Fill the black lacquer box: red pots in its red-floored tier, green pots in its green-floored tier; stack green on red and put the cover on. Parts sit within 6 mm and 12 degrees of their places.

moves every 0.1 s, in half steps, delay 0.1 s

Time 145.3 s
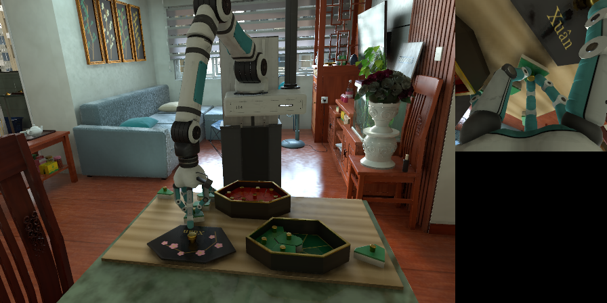C519 R468619461500600500404500527011t500487647i607465634m508511647r492511647l392465634e491468506

R499450502i496501503
R502432501499498502500
R511434498499488502500
R524448491500474500500
R540466482501456498500
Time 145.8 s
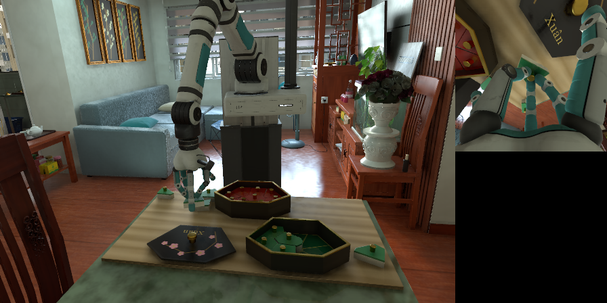C519 R470605460499600500402499520011t500487647i603467637m508511647r492511647l393465634e495459512

R557484475501438498500
R572494468500424500500
R580496464500414500500
R582498465500412500500
R583498463500412500500
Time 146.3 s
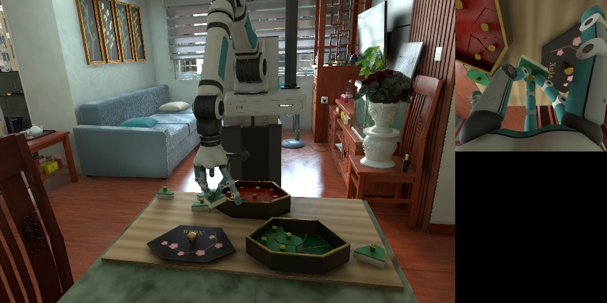C519 R488602452500600500412500453011t500487647i602467637m508511647r492511647l393465634e505457510

R583498463500410500500
R582498465501410498500
R582500465501410498500
R583498463498410499500
R583498463498410499500
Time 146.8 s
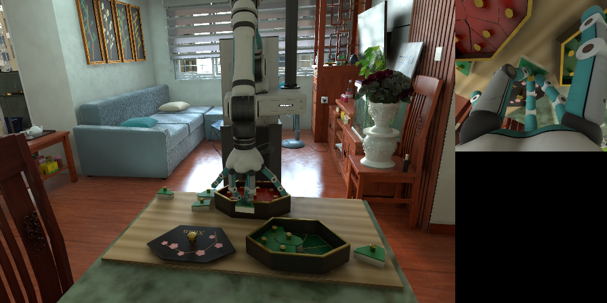C519 R512602441499600500479500402011t500487647i602467637m508511647r492511647l393465634e517459505

R582498465501410498500
R580498464501410498500
R578498464500412500500
R572498468500420500500
R562498473499432497500
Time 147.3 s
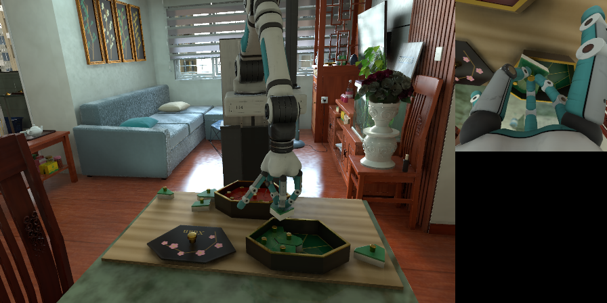C519 R535602430499600500560501420011t500487647i602467637m508511647r492511647l393465634e529464501

R545498482499450497500
R527498490500468500500
R515498494500482500500
R505496498498492499500
R500496500
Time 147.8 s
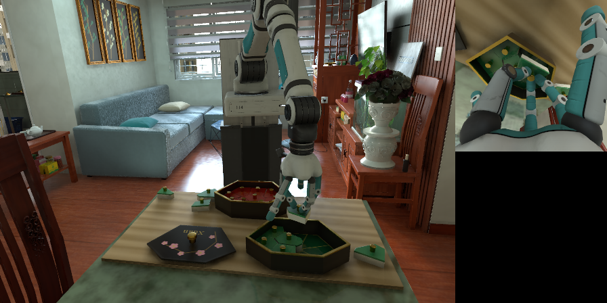C519 R544602426499600500584501446011t500487647i602467637m508511647r492511647l393465634e534468499

hold
R499498502
hold
hold
R497498501500498500500
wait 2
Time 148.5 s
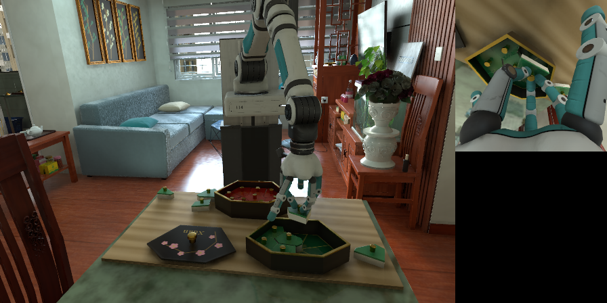C519 R544602426500600500585500447011t500487647i602467637m508511647r492511647l393465634e534468499

hold
hold
hold
R497496501
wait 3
R497510501500504500500
R497520501501508498500
R497524501501508498500
R497524501
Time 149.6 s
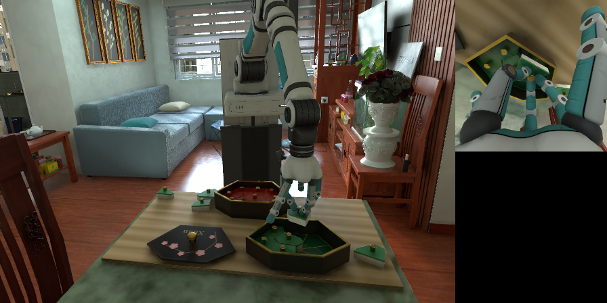C519 R544604426500600500583500445011t500487647i602467637m508511647r492511647l393465634e534469498

R499524504500502500500
R500526506
R499526504
R497526503
R492522506
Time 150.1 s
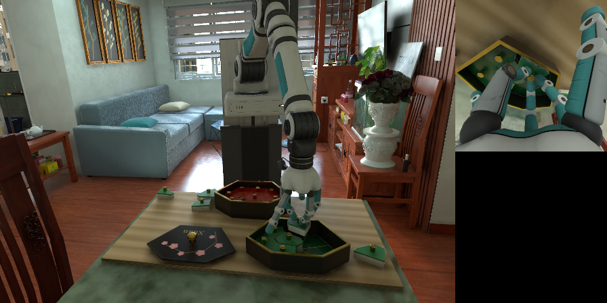C519 R544612426500600500582500443011t500487647i602467637m508511647r492511647l393465634e535474495

R487516506
R488512504
R490510503
R495508502
R497506501
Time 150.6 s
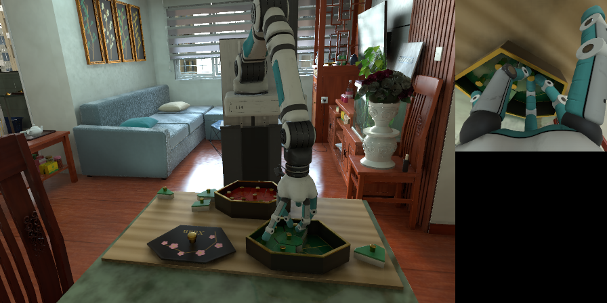C519 R542617427500600500582500443011t500487647i602467637m508511647r492511647l393465634e534477493

Ri499500501m497497498r501498499l501500501
hold
R499498502
hold
Rt500503499m498498499
Rt500501500m499499500r500499500
R499496502t500499500m500501500r500501500
Rm501501500
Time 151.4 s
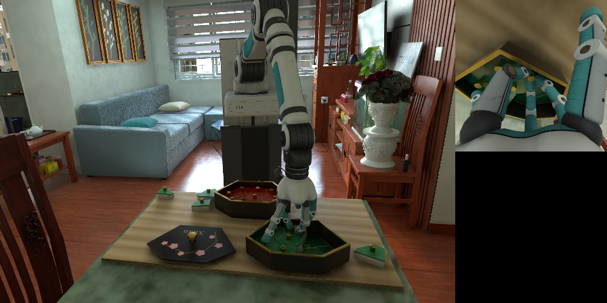C519 R542618427500600500582500443012t500486647i601467638m508511647r491511647l393465635e534478493

Rt500499499r499501499
Rm501501500r499501500
Rt500497500m502503500r498503500
R497496501t500496500r498503500
R497476501t500497500i504499497r498503500l498499498
R499454502498502499500i507498494l496499496
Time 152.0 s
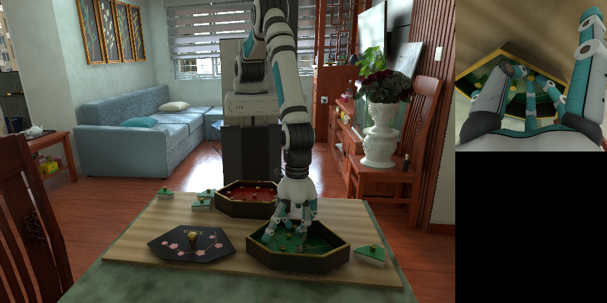C519 R542617427500600500582500443019t500482647i601467638m510514647r489514647l393465635e534477493

R510436497498510499500i509497493m500501499r500501500l495499495
R522428491500522500500i508498494l495499496
R543438481502542501500
R560458472502562501500i502500498
R574478462500574500500
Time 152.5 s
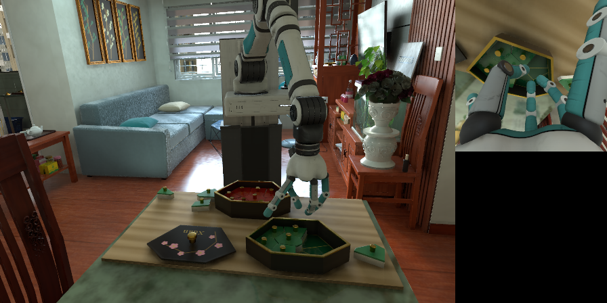C519 R549601424500600500565500424021t500482646i612464630m511515646r489515647l387463629e536469498

R582492459498582499500i501499498
R585498457500586500500i503499497
R585498457501588498500
R581498462499582497500
R572498468498574499500
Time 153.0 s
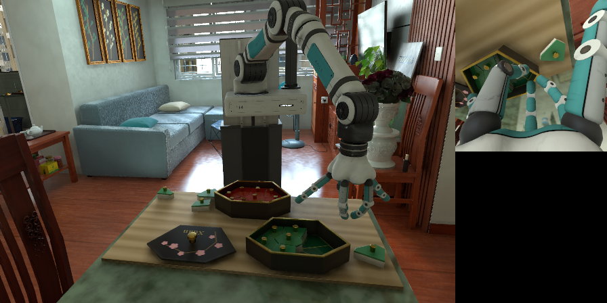C519 R573600412500600500491500400021t500482646i611464631m511515646r489515647l388464630e547480494

R555498475498556499500i503499497
R536498483498538499500
R520496490499522497500
R508498496499512497500
R503498499
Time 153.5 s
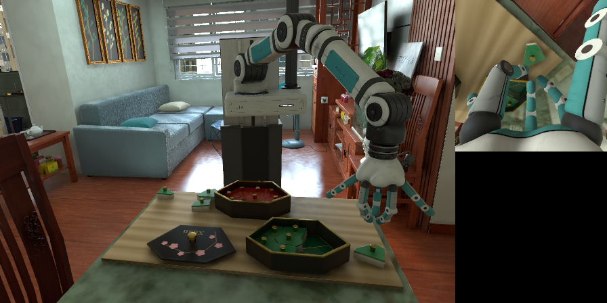C519 R585600406500600500453500412021t500482646i612464630m511515646r489515647l388464630e553490492

hold
R499498502500500500500
hold
hold
R497518501
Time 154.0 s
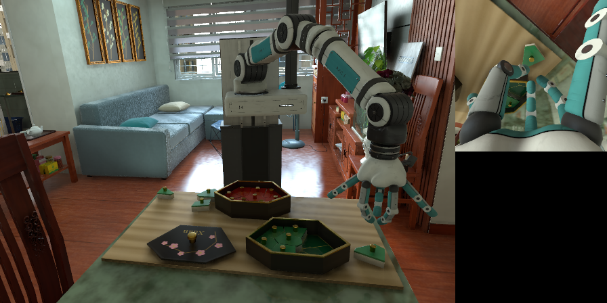C519 R585600406500600500451500413021t500482646i612464630m511515646r489515647l388464630e553491492

R497540501500502500500
R497560501
R497566501498502499500
R499560502
R499546502
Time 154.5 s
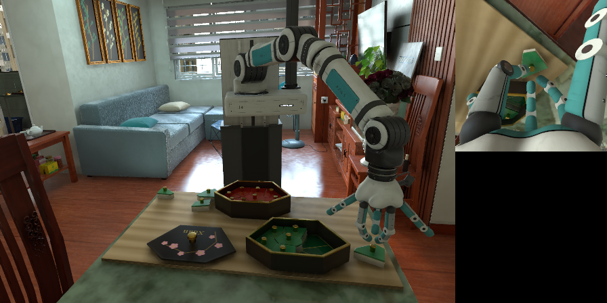C519 R585614406500600500450500413021t500482646i612464630m511515646r489515647l388464630e554500490

R499528502
R497514501
R497504503
hold
hold
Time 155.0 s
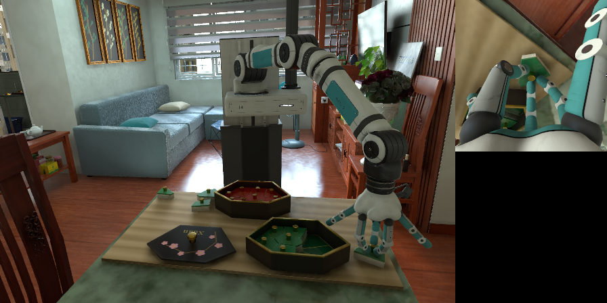C519 R585620406500600500450500413021t500482646i612464630m511515646r489515647l388464630e555505489

hold
R499498502t500501500i501499499m500499500r501498499
R499500502t500505500m498496500r503495500
hold
Rt500505500m497496500r503496500
Rt500505500m497496500r501499499
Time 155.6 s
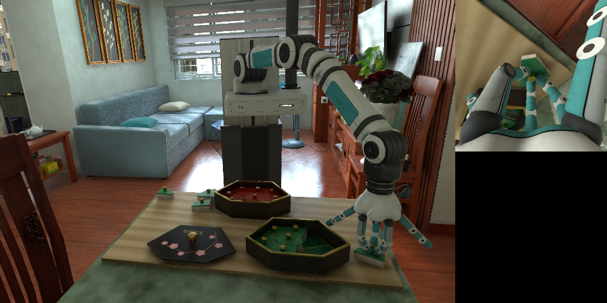C519 R585620405500600500450500413014t500486647i612463630m509512647r491512647l388464630e555505489

Rt500503500m498498500
Rt500503498i499500501m498498498r503496498
R497494501i497501503l503501502
R497490501i496502504l504501504
R497482501i496502504l505502504
R499470504r502497498l506502505
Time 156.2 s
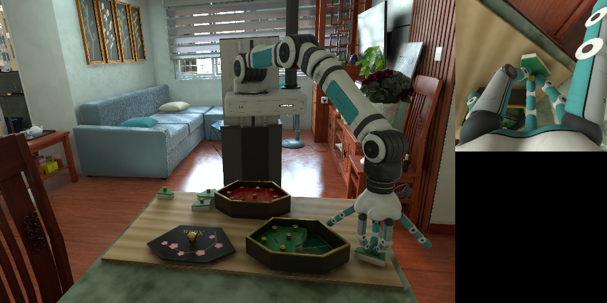C519 R585620405500600500450500413011t500487647i610464632m508511646r492511647l390464632e555505489

R499448502
R497430503i498500501l505501504
R487432508502492501500
R472446514502482501500
R453466520500468500500i497501502l501500500
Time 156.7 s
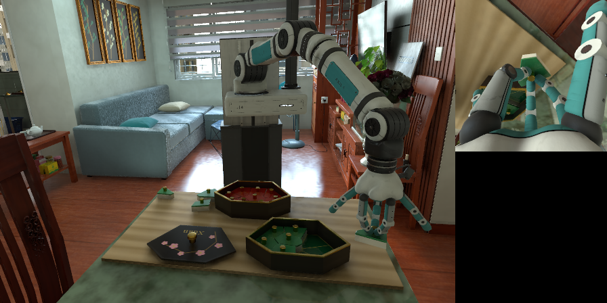C519 R584606406500600500452500412011t500487647i606465635m508511646r492511647l397466637e553494491

R437482529500456500500i496502503
R422492534500444500500
R413496538500438500500
R417496537502444501500
R429496533502452501500
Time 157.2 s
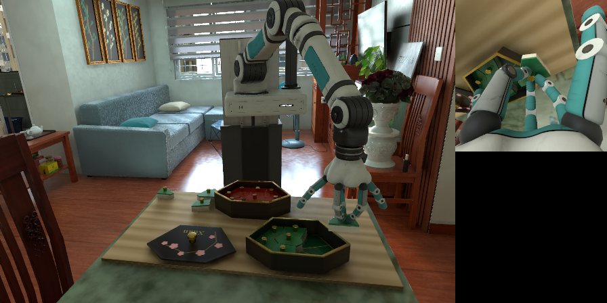C519 R566602414500600499495499400011t500487647i602467637m508511646r492511647l398466638e545479494

R450498523500462500500r502498499l501501501
R467498516500476500500
R482498511499488502500
R490498505499494502500
R495498502
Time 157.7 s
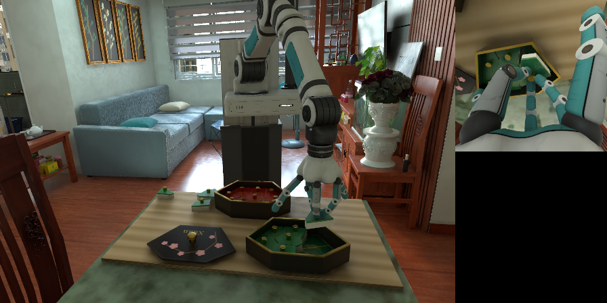C519 R554602419500600500526500403012t500487646i602467638m509511646r492511647l399467638e539473496

hold
hold
hold
hold
R496510501500498500500
R494522500
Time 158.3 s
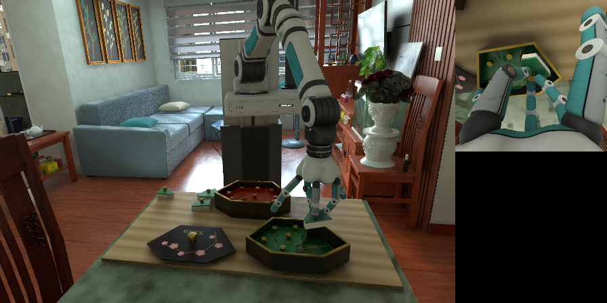C519 R553602419500600500527500404011t500487646i602467638m509511646r492511647l399467638e539473496

R496526501500498500500
R499522502
R502520505
R505522504
R503526503
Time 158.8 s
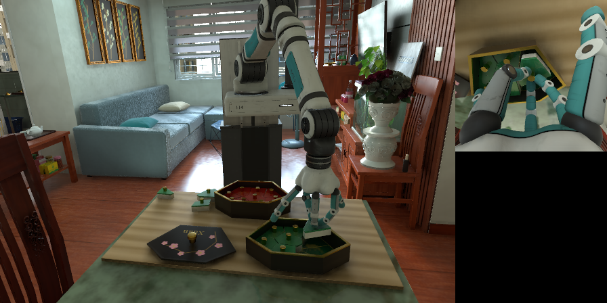C519 R553609419499600500528500404012t500487646i602467638m509511646r492511647l399467638e539477494

R499528504
R495524509
R493516514
R493512514
R495510509
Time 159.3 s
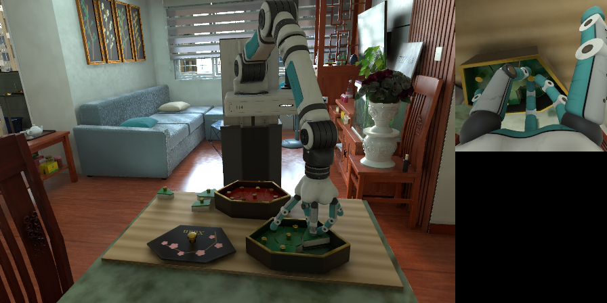C519 R553616421500600500528500404012t500487646i602467638m509511646r492511647l399467638e539481492

R498510506
R499506504
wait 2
Rt500501499m500499500r501499499
R497498501501500498500t500499500m500499500r500499500
Rm500501500r500501500
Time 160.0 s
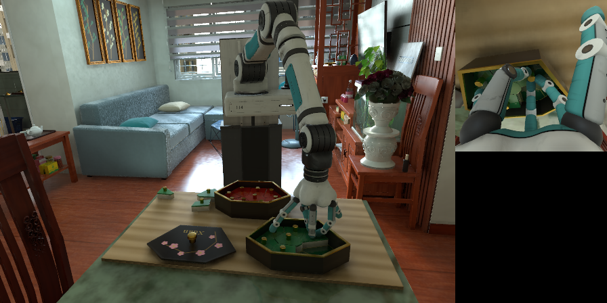C519 R552618422500600500528500404011t500487646i602467638m509511646r492511647l399467638e539482492

Rt500499500m500501500r499501500
R499496502t500499500m501501500
Rt500498500m501501500r499502500
Rt500497500m502503500r498503500
Rt500497500i504498497r498503500l495498497
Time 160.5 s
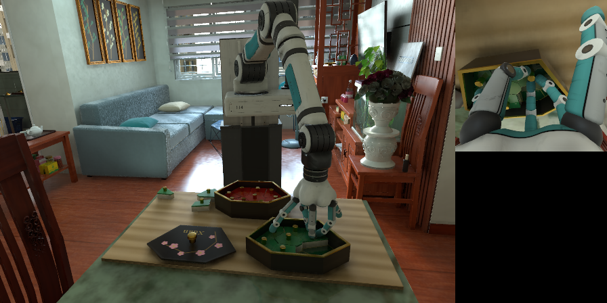C519 R552618422500600500528500404015t500485646i602467638m510513647r491513647l399467638e539482492

R499488502i507497494m501502500l492497494
R499466502i508497493l492497493
R492442506t500499500i507498494
R480428516500502500500l495498495
R460430529500508500500i503499498
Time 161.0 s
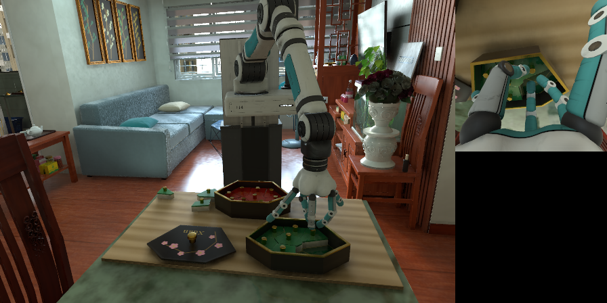C519 R551609422500600500528500404021t500482646i611464631m511515647r489515647l393465635e538477494

R440448545500512500500
R421468557502516501500l495499495
R406486569502520501500
R400496575500520500500
R397498577500520500500
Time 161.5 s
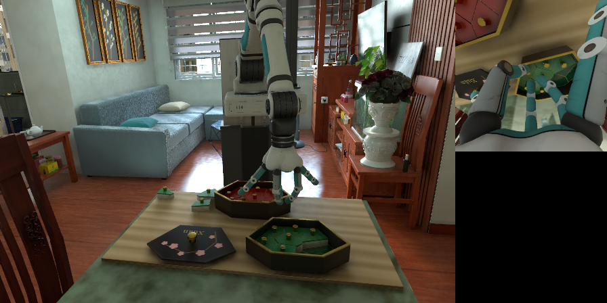C519 R531600437500600500513500401021t500482646i613463629m511515647r489515647l392465633e529461504

R397498577502522501500
R397498577502522501500
R397498577499522502500
R397500577499520502500
R397500577502520501500
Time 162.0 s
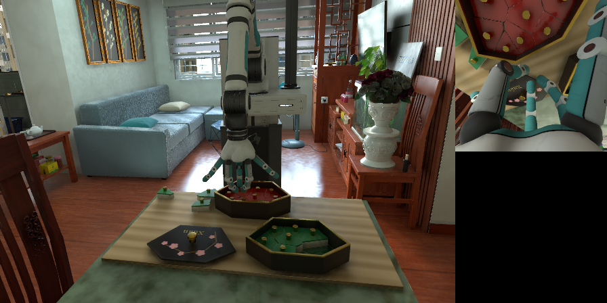C519 R503599458500600499493499400021t500482646i613463629m511515647r489515647l392465633e515452513

R398498575502522501500
R398498575502522501500
R397498577501520503500
R397498577501522503500
R397500577500522500500
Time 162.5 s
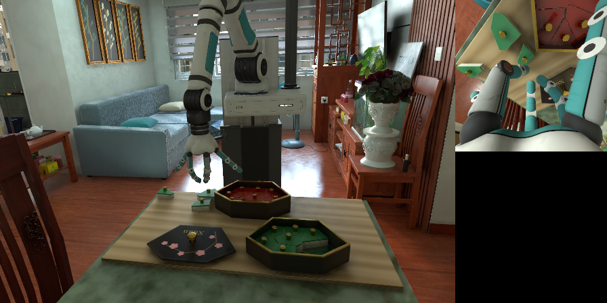C519 R474599479500600500473500404021t500482646i613463629m511515647r489515647l392465633e500449522

R398500575500520500500
R398498575501520503500
R403498572501520503500
R412500565501518503500
R429500552502516501500
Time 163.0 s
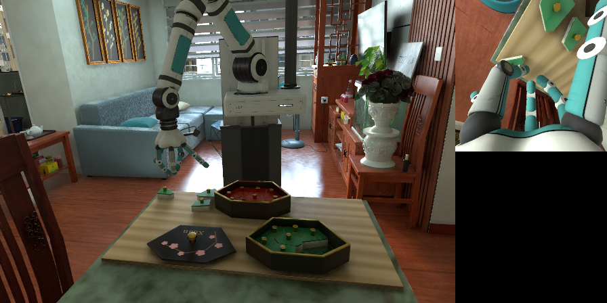C519 R447599499501600499454500411021t500482646i613463629m511515647r489515647l392465633e485449533

R451498536502510501500
R471498522501506503500
R483498511
hold
R499498502
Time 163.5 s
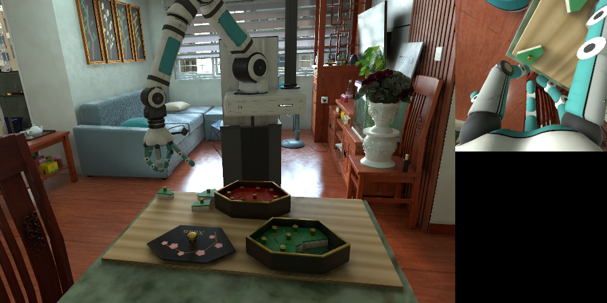C519 R436599506500600500448500415021t500482646i613463629m511515647r489515647l392465633e479450538

R499498502500502500500
hold
hold
R502500501
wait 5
R504498501
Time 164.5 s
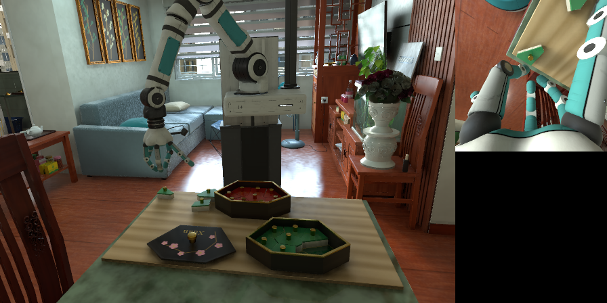C519 R436600506500600500447500415021t500482646i613463629m511515647r489515647l392465633e479450538

hold
hold
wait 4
R501520503
R502542505500502500500
R502560505500504500500
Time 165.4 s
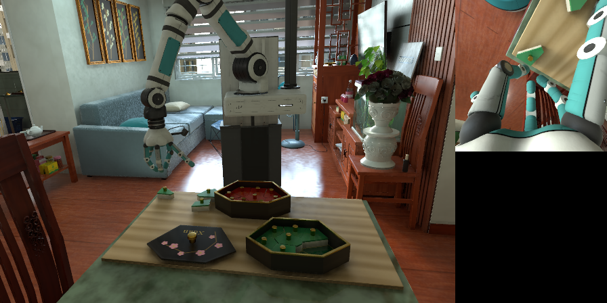C519 R437601506500600500447500415021t500482646i613463629m511515647r489515647l392465633e478451537

R501568503
R501562503
R501548503
R501530503
R502514501
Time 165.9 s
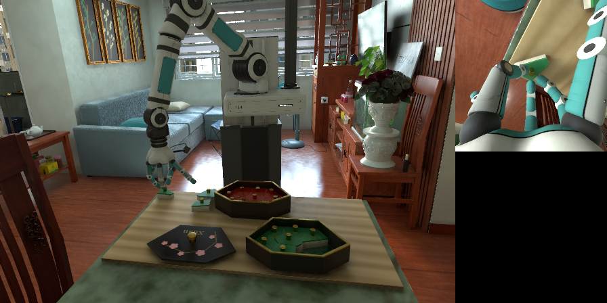C519 R437618507500600500446501416021t500482646i613463629m511515647r489515647l392465633e469462531

R502504501
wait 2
Rt500501500m499499500r502498499
R502500501500502500500t500505500m497496500r504495499
hold
Rt500505500m497496500r503496500
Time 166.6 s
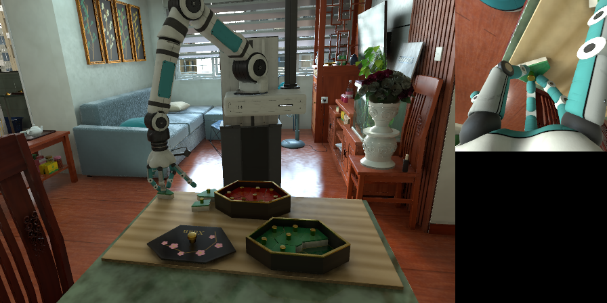C519 R437620507500600500445500416018t500483646i613463629m510514647r490514647l392465633e468464530

Rt500505500m497496500r500499500
Rt500499500m497496500
Rt500503498m498498498r502497498
R501496503t500504497i497501502m498497497r503496497l498499498
R501492503i496501504r504496498l499500499
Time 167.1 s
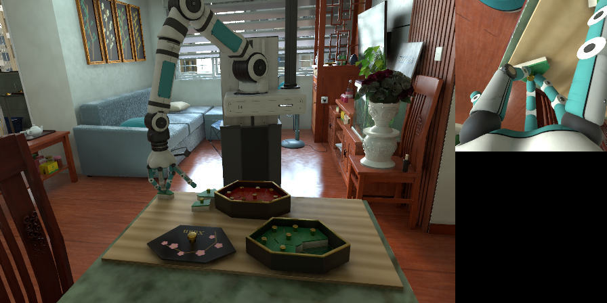C519 R437620507500600500445500416012t500486647i613463629m507510648r491511647l392465633e468464530

R499482502t500505498i496501504r503497499l501500500
R499472502i494502505m498498499
R502450501i497501503l499500499
R504432499
R513434492500496500500
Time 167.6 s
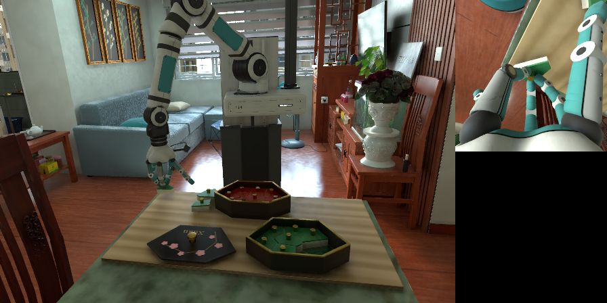C519 R437614507500600500445500416011t500487647i604466637m508511647r492511647l397466637e472459532

R526448479500492500500r502495497
R547468461500488500500
R565484446500484500500
R580494435500480500500
R591498428500478500500
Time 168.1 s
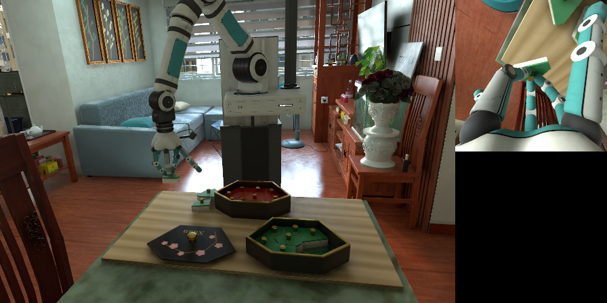C519 R447602499500600500453500412011t500487647i605466636m508511647r492511647l396467637e483450532

R595498423498476499500
R595498423499476497500
R595498423499476497500
R593498422498476499500
R592498424498476499500t500504498m498497498r503497498l497499498
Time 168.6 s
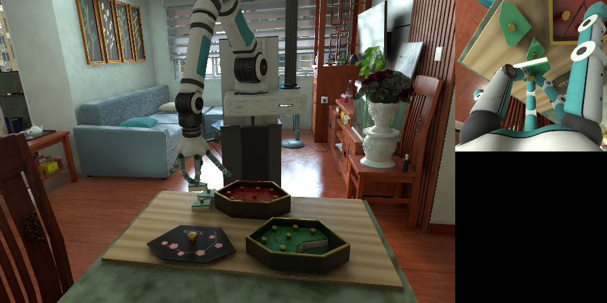C519 R473602477500600500474500404011t500487647i605466636m508511647r492511647l396467637e497451521

R592498424499476497500
R593498422501476498500
R593500422500476500500
R592498424498478499500
R592498424499478497500
